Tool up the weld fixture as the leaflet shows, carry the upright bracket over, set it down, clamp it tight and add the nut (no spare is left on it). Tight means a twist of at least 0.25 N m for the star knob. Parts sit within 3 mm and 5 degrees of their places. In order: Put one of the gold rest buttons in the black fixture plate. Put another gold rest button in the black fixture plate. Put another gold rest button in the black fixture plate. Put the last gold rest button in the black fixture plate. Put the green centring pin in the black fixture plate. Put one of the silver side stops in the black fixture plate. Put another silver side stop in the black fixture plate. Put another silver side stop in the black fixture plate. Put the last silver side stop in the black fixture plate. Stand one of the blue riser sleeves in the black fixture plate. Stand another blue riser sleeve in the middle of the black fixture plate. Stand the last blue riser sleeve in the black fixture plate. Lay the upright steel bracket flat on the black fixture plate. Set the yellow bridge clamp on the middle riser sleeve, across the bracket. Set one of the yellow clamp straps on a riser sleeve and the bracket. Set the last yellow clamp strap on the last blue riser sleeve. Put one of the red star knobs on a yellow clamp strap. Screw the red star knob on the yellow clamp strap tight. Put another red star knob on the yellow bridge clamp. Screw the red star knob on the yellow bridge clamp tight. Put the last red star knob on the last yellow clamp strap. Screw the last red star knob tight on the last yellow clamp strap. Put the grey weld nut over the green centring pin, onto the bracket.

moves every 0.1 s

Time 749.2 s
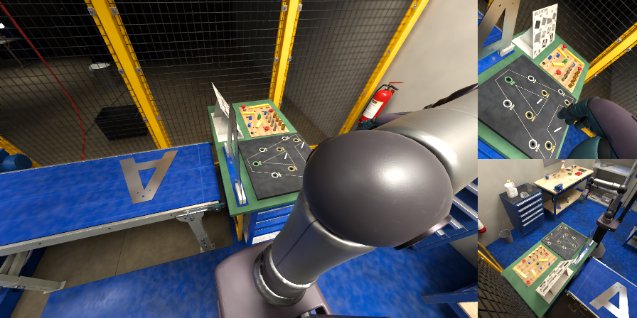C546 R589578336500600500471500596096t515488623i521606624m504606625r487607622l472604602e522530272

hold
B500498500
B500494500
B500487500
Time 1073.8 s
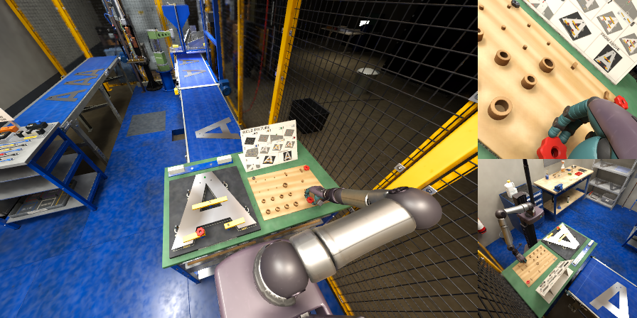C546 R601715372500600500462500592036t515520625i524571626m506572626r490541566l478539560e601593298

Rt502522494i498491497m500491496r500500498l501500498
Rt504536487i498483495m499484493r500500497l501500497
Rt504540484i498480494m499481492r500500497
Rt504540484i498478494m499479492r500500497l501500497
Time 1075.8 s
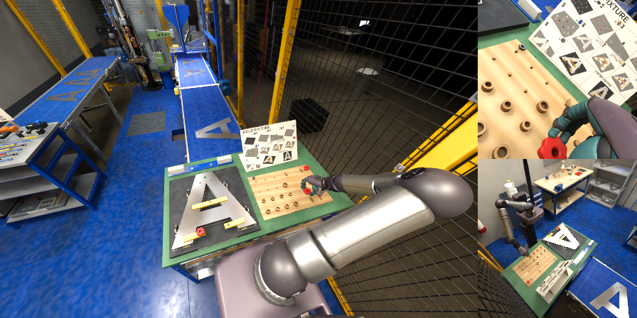C546 R586689372500600501452500588033t515522624i524570625m506571625r490543556l478542551e590570295

R427497494500486500500
R426497494500486500500
R426497494500486501500
R426498494500486501500
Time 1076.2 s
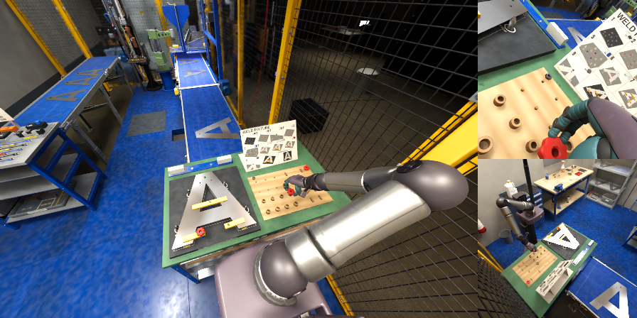C546 R562689370500600501439500579033t515522624i524570625m506571625r490543556l478542551e587567297

R426498494500486501500
R427498494500486500500
R427498494500486500500
R426498494500486500500t503533488i498484495
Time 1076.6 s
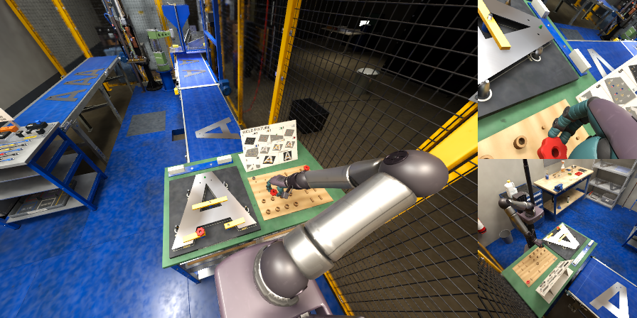C546 R538688369500600500427500569033t515522624i524570625m506571625r490543556l478542551e583566304

R426498494500486500500
R426498494500486500500
R427497494500485500500
R427498494500486500500
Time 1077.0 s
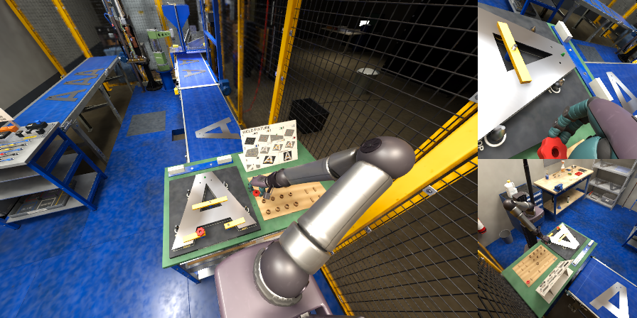C546 R515688367500600500417500556033t515522624i524569625m506571625r490543556l478542551e575566316

R427498494500486501500
R426498493500486501500
R427497494501486501500
R427497494501486500500
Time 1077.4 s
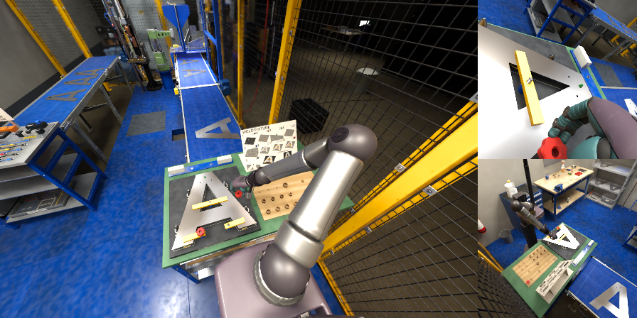C546 R491687365500600500409500542033t515522624i524569625m506571625r490543556l478542551e562566328

R427497494501486500500
R427498493500486500500e437497526
R429502494500486500500e437501524
R432508494500487500500
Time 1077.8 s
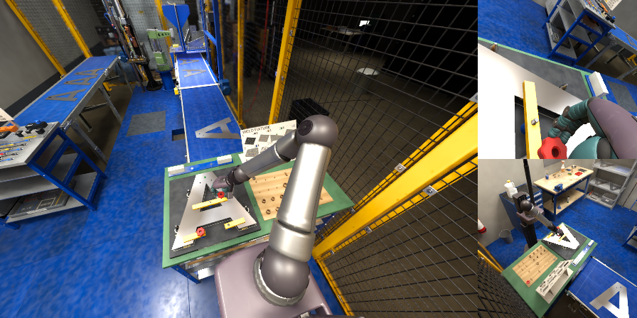C546 R467687364500600500404500527033t515522624i524570625m506571625r490543556l478542551e543565337

R445516495500489501500
R464524496
R483523498
R494515498501499500500
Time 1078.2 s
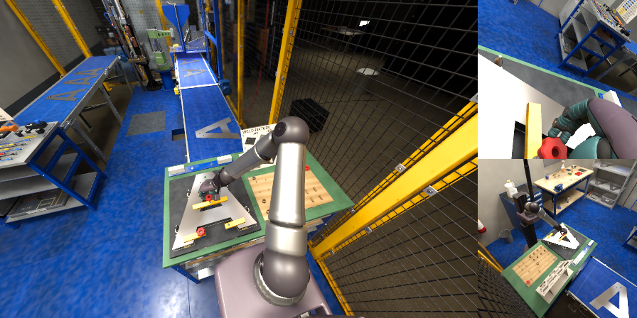C546 R453694363500600500402500518033t515522624i524570625m506571625r490543556l478542551e532572344

R499506499
hold
hold
hold
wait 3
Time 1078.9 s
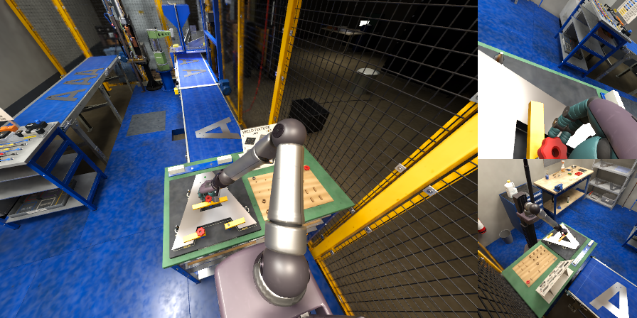C546 R452695363500600500402500518033t515522624i524570625m506571625r490543556l478542551e531574345

R502499499
hold
hold
hold
R502505500
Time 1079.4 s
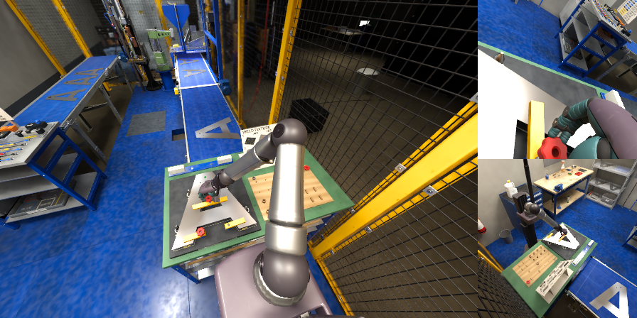C546 R453695363500600500402500518033t515522624i524570625m506571625r490543556l478542551e532574345

R502511501
R502514501
R502514500
R501509500
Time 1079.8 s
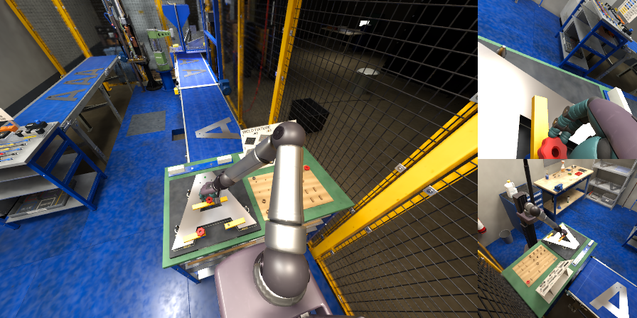C546 R453700363500600500402500518033t515522624i524570625m506571625r490543556l478542551e533577347

R501505499
hold
Rt503534488i497483495m500482493
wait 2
R502501500
R502500501500504500500
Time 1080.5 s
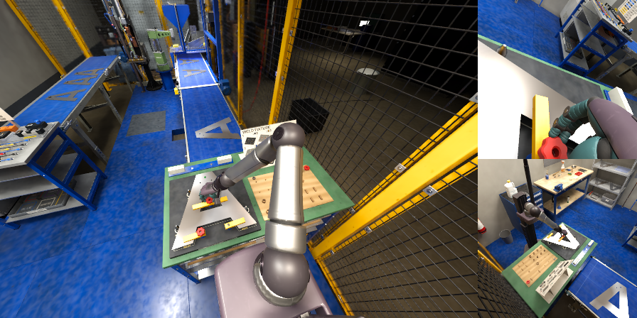C546 R453700363500600500402500518033t515522624i523570625m506571625r490543556l478542551e533579348

R501500502500522500500
R501500502500544500500t503535487i498482495
R501500501500560500500e515528510
R502500501500568500500
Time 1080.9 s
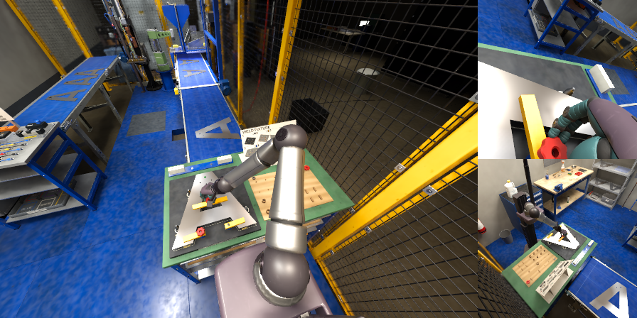C546 R452700364500600500415500552033t514522624i524569625m507570625r490543556l478542551e536582349

R502500501500571500500
R502500501500571500500e468533516
R503500500501572499500
R503500500501572499500e451533512
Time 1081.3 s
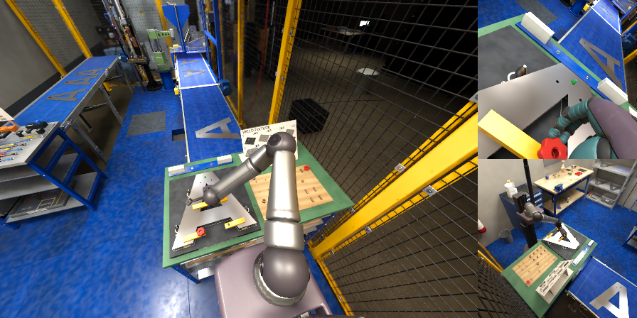C546 R452700364499600499477500597033t514521624i524568625m507570625r490543556l478542551e529593354

R503500499501572499500t504535488i498485496m499483494
R503500499500571499500
R503500499500571499500e459533503
R503500499500572499500
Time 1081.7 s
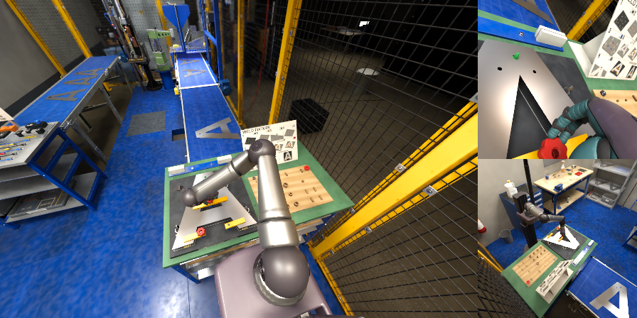C546 R453700364498600500554501584033t513521624i524568625m507570625r490543556l478542551e514603356

R503500498499572499500e468525499
R503500498499572499500e470515497
R502500498499571499500t505534489m499484494e475507496
R501500498500571499500
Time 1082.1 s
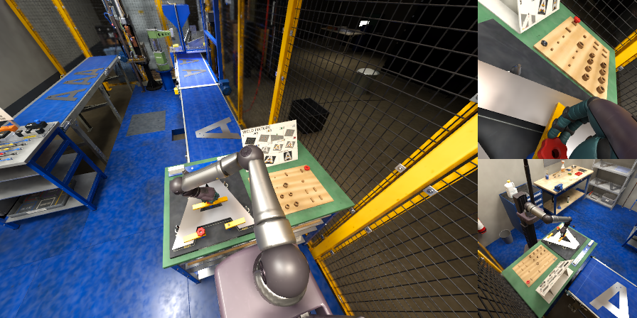C546 R453700364499600500596501530033t513521624i524568625m507570625r490543556l478542551e505608356

R501500498500571500500
R501500498499572500500
R501500498499572501500
R501500499499572501500
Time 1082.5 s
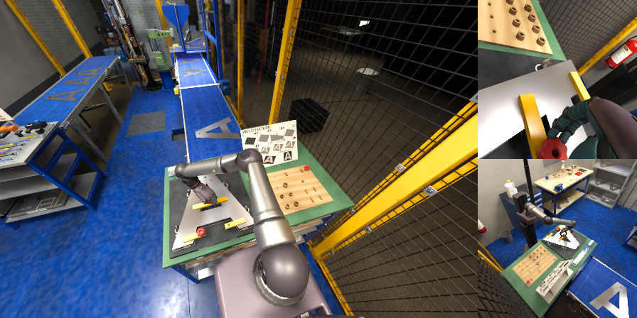C546 R453700364500600501583501444033t513522624i524569625m507571625r490543556l478542551e506614356

R500500499499572501500t506534489
R500500499499572501500e549514505
R500500499499572501500e559515502
R500500500500572501500
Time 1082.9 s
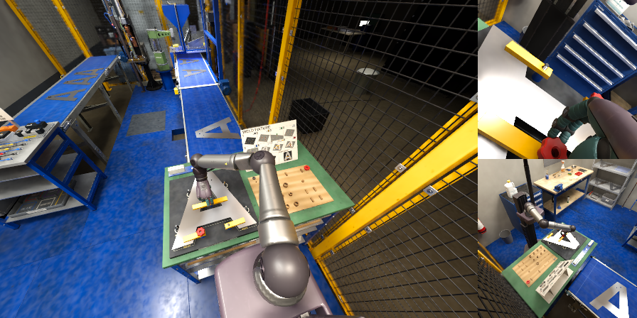C546 R453700363500600501517501402033t515522624i524569625m507571625r490543556l478542551e521618358

R500499500500572501500
R500499500500572501500
R500499500499572501500
R501499501499572501500
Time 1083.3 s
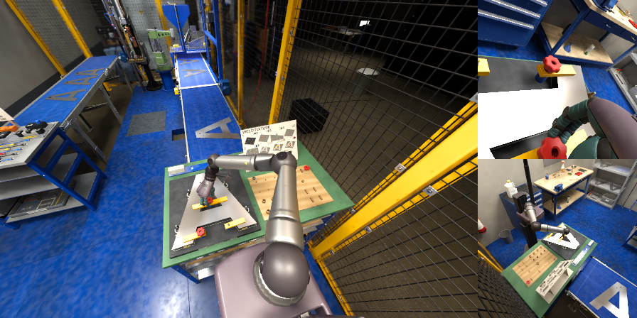C546 R453701363501600501442501419033t515522624i525569625m507571625r490543556l478542551e541617356

R501499501500572502500
R501499501500568502500t503525493i498488497m499488496
R501499500500550502500t500509498i499496499m500496499
Rt499499500i500501500m500501500
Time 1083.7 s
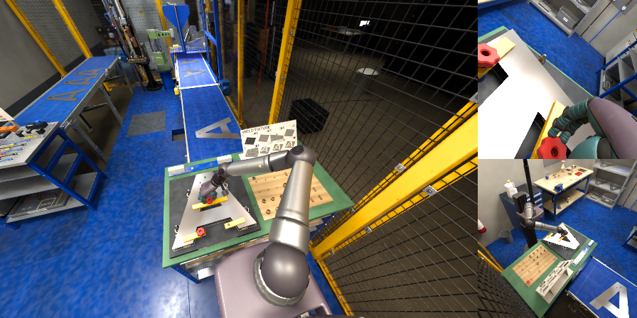C546 R453701364501600500402501479034t516522624i525570626m506571625r490543556l478542551e551603352

Rt499497500i500503500m500503500
Rt500495500i500504500m500504500
Rt500493500i499507500m500508500r500500503l500499504
Rt500496500m500504500r500499504l500499503
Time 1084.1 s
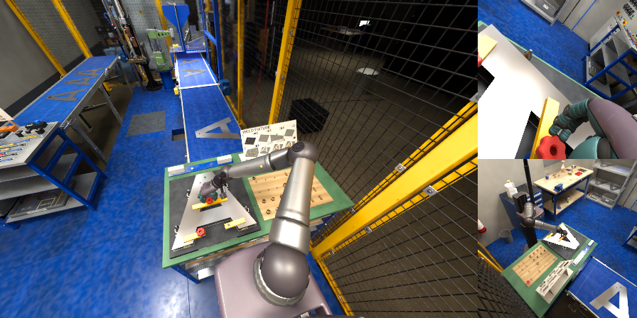C546 R453700364500600500401500489042t515518624i525574626m507575625r490543556l478542551e551600351

R501499499i499503500r500498507l501498506
R501499499500497500500t500501500m500499500r500499504l500499503
R501500499500477500500i500499500r500501503l500500503
R500500499501455500500r500500502l500500502
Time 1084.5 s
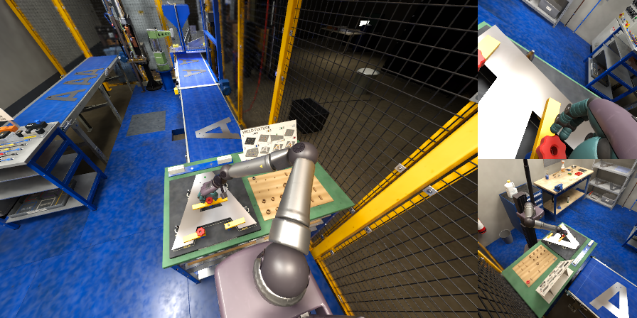C546 R453700364500600500401500483048t515515624i524578626m507578625r490541563l478540557e552602351

R500500500500438500500r500500502
R500499500500430500500
R500499498499427500500r500499501l501500501
R500498498499426500500r500499501
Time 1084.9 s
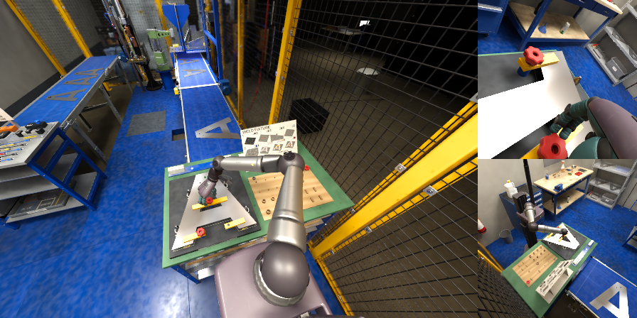C546 R453701364500600501430501429048t515515624i524578626m507578625r490541565l478539559e543618355

R500498498499425500500r500499501
R500498498500425499500
R500498498500426499500
R500498499500426498500
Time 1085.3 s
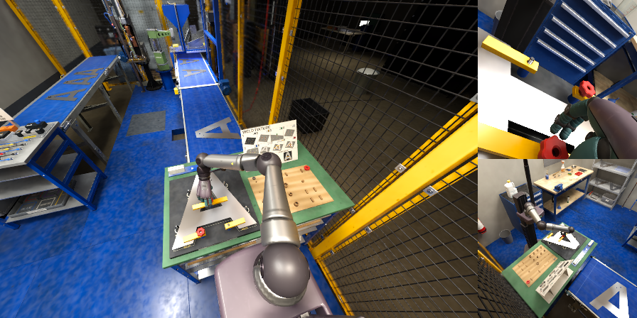C546 R453701363498600501517501401048t515515624i524578626m507578625r490540566l479539559e522620358

R500498499500426498500
R499498499501426498500e451481494
R500498500501426499500e461473493
R500498500501426499500
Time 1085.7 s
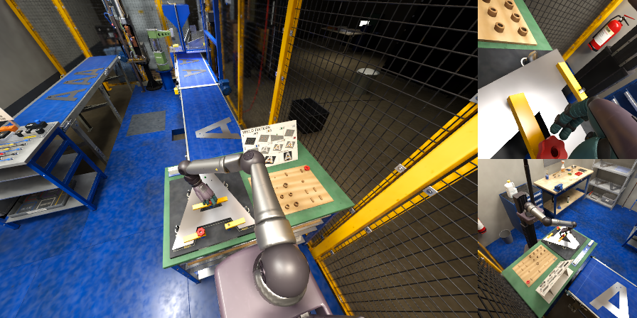C546 R453701363499600500578501437048t515515624i524578626m507578625r490540566l479539559e507615356

R501499500501425499500
R501499500501426499500
R501498499501426499500
R501498499501426499500
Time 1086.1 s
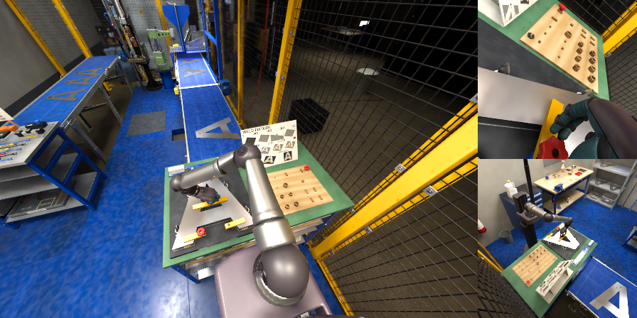C546 R453701364499600500599501516048t515515624i524578626m507578625r490540566l479539559e503604355

R501498499501426499500
R502499498501426499500e526469497
R501499498500427499500
R501499497500427500500
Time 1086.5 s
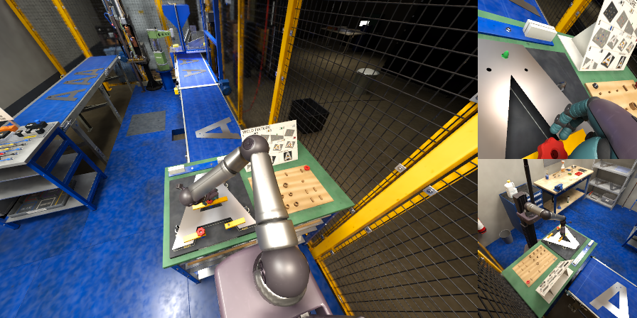C546 R453701364500600500545500589048t515515624i524578626m507578625r490540566l479539559e510594354

R501499498500427500500e548472495
R502499497500426500500
R502499497500426500500
R502499498500426500500e546479489
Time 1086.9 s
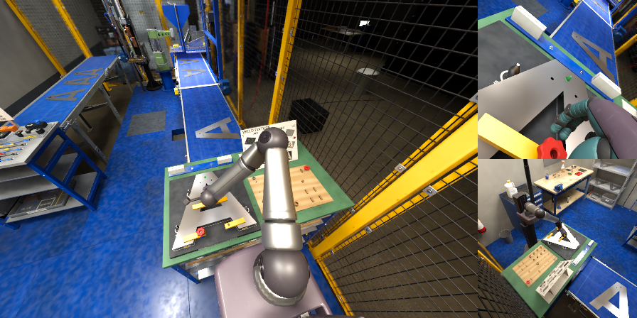C546 R453701364500600500465500594048t515515624i524578626m507578625r490540566l479539559e524585351

R502499498500426501500
R503499499500427501500
R503499499500427501500
R503499500500427501500
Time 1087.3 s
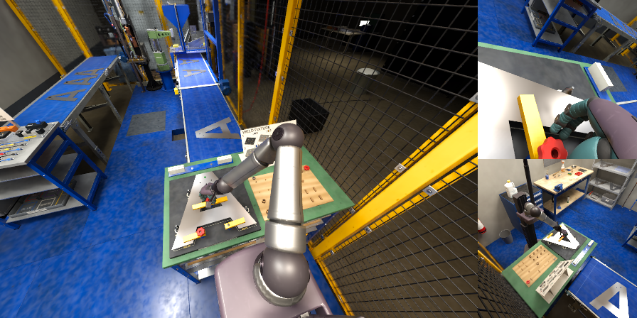C546 R452701363500600501407500537048t515515624i524578626m507578625r490540566l479539559e532579348

R503499500499426500500
R504499501499426500500e479517510
R503499501499427499500
R503499501499427499500
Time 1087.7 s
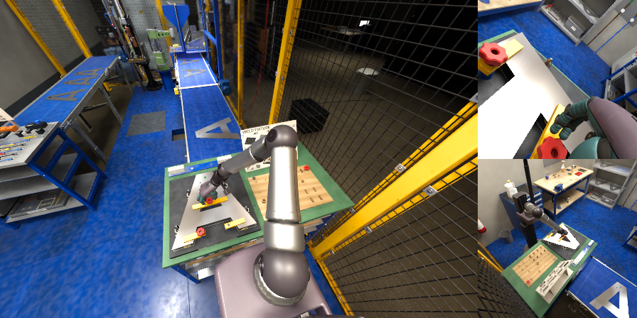C546 R453701363500600501411500455048t515515624i524578626m507578625r490540566l479539559e527583350

R501499501499427499500
R501499501499431499500i500499500
R500499501499450499500t500508499i500496499m500496499
Rt500503500i500498500m500497500
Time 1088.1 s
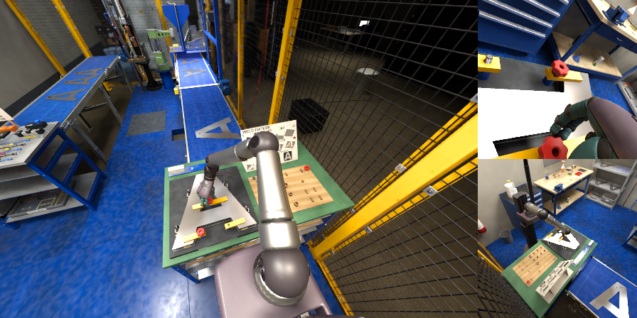C546 R453701363500600501466500406045t515517624i524576625m507577625r490540566l479539559e515592353

R500500500500489500500t500510499i499495499m500495499r500500499l500500499
R500500500500497500500t499499500i500500501m500500501r500500501l500499500
Ri500501500m500501500r500500501
R500499499t500505500i500498500m500497500
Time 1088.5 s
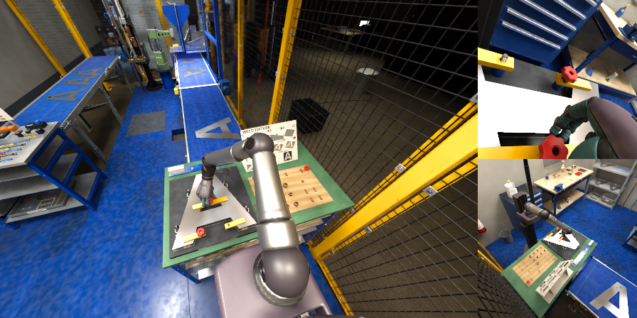C546 R453701363500600500476500403041t515519624i524575626m507575625r490540566l479539559e512593353

Rt502522495i499489498m499489497r500501498l500501498
R501499499t504536488i498481496m499482494r500500497l501500497
Rt504537486i498482495m499483494r500500497l501501497
Rt503528491i499487497m500488496r500500497l501501497
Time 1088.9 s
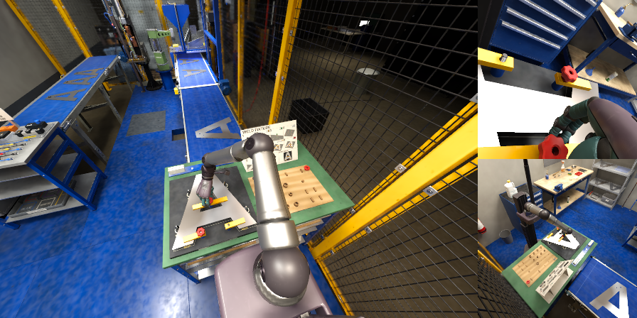C546 R453701363500600500475500403034t515523624i523572625m506571625r490540564l479539557e513593353

Rt503529490i499486496r500500497
Rt503528491r500500497l500500498
Rt504531489i498485496m500486495r500500497l500500498
Rt503530490m500487495l500500498
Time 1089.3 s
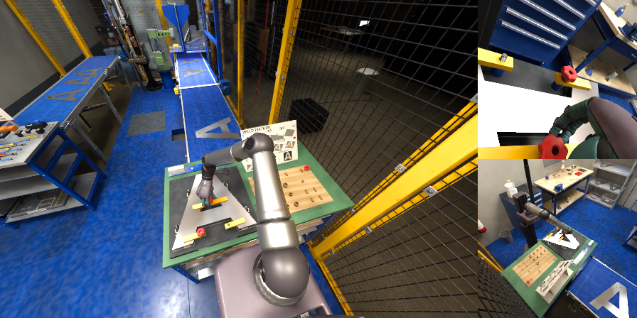C546 R453701363500600500475500403034t515523624i524572625m506572625r490540560l479540554e513593353

Rt503529490i498486496r500501497l500501498
Rt504533488i498484496m499486495
R501499499500512500500t505539484i498481494m499483493l500501499
R501499499500534500500r499501499l500501499
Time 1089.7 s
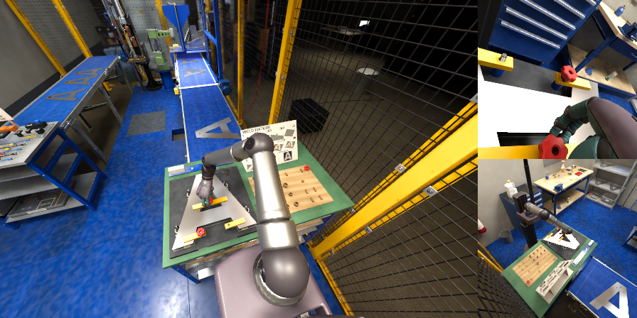C546 R453701363500600500473500404034t515523624i523572625m506571625r490541557l479541552e513593353

R501499499500555501500
R501499499500568501500t504535486i498483495m500485494r500501499
R501499499500572501500t504536485i498482495m500484494r500501499
R500499499500574501500t505538484i498481495m500483494
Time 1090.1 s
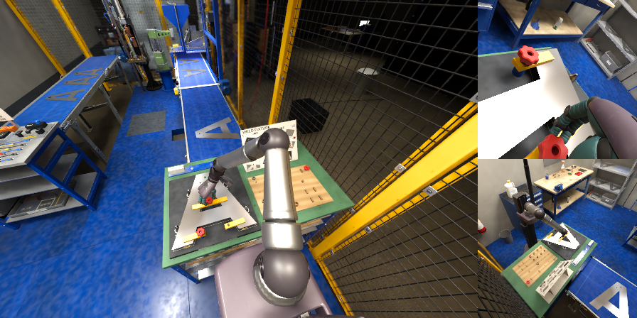C546 R453701363500600501419500441033t515523624i523572625m506571624r490542556l478542551e525586351

R500499499500574501500r500501499
R500498499500574501500
R500499500500574501500
R500499500500574501500e505504501
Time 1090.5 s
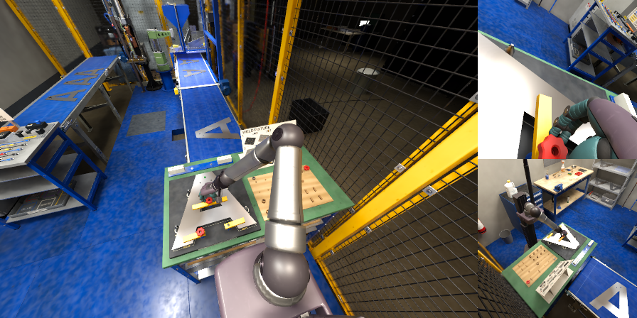C546 R452701364500600500400500510033t515523624i523571625m506571625r490543556l478542551e532580348

R501499500500574500500e495513506
R501499500500574500500
R501498500501574499500
R501498500501574499500e455524512
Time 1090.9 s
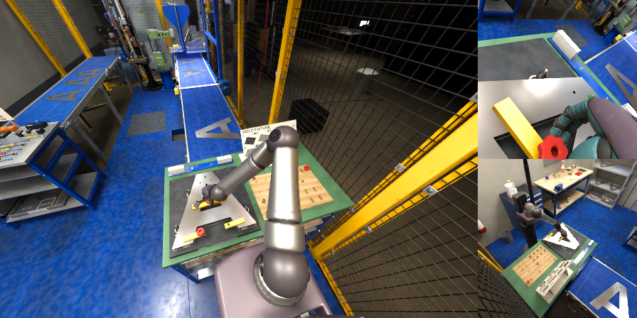C546 R453701364499600499449500586033t515522624i523571625m506570625r490543556l478542551e529584351

R501498500501574499500
R501498500501574499500
R501498500501574499500e453531506
R501498500501574499500
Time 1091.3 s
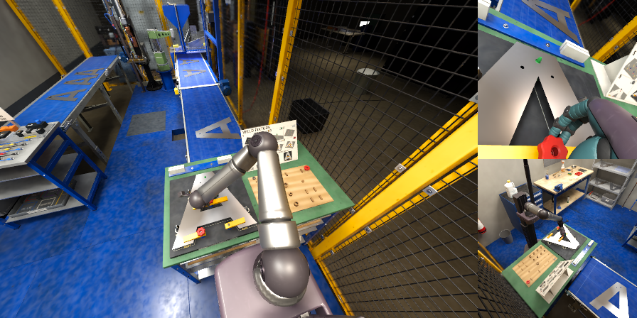C546 R453701364499600500529501596033t515522624i523571625m506570625r490543556l478542551e514593354

R501498500500574499500
R501498500500574499500
R501498500500574499500e479533502
R501498500500574499500
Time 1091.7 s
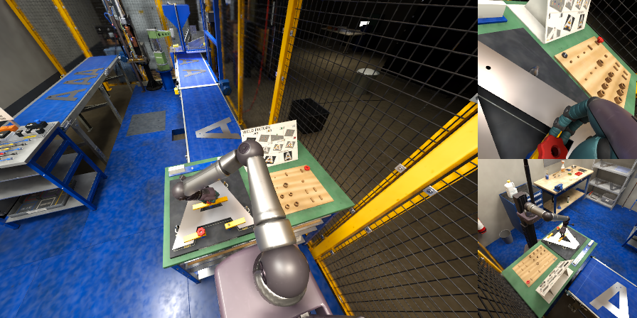C546 R453701364499600500586501552033t515522624i523571625m506570625r490543556l478542551e504603355

R501498500500575500500
R501498500500575500500
R502498500499575500500
R502498500499574500500e523526506
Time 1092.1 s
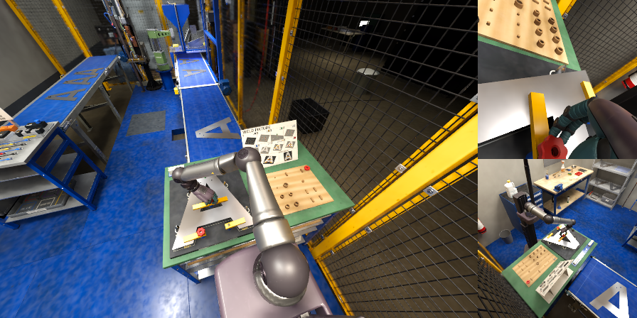C546 R453701363500600501592501461033t515522624i523571625m506571625r490543556l478542551e505612355

R502498500499574501500
R502498500500574501500
R502498500500575501500
R502498500499575501500
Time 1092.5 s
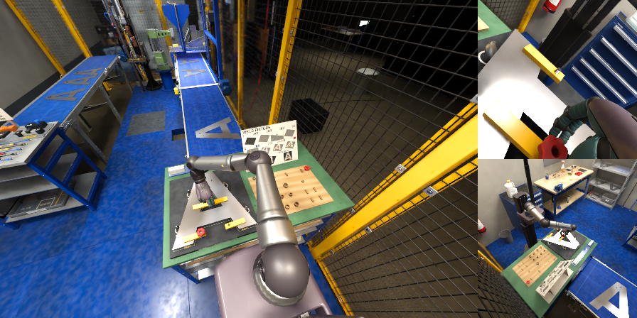C546 R453702363500600501534501406033t514522624i523571625m506571625r490543556l478542551e517618357

R501498500499575501500
R501498500499575501500
R501498500499575501500
R501498500500575501500
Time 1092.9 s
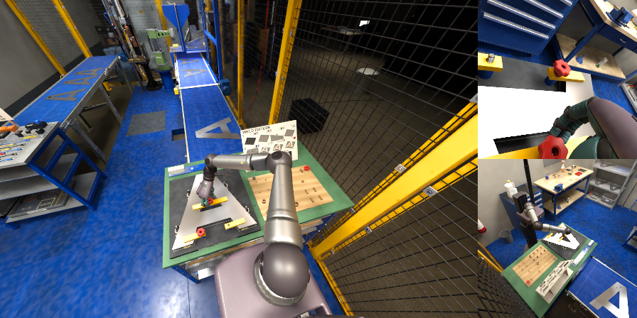C546 R453702363501600501463501407033t514523624i523571625m506571625r490543556l478542551e537617356

R501498500500575502500
R501498500500575502500
R501497500500562502500t503521495i499491498m500491498
R501497500500540502500t500499500i500499500m500499500
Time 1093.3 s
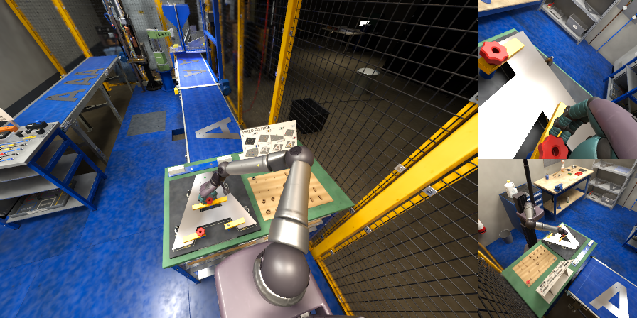C546 R453702363501600500406501465033t514523624i523571625m506571625r490543556l478542551e550604352

Rt500498500i500502500m500502500
Rt501496500i500504500m500503500
Rt501493500i500507500m500506500r500499502l500499501
Rt501494500m500506500r500497503l501497503
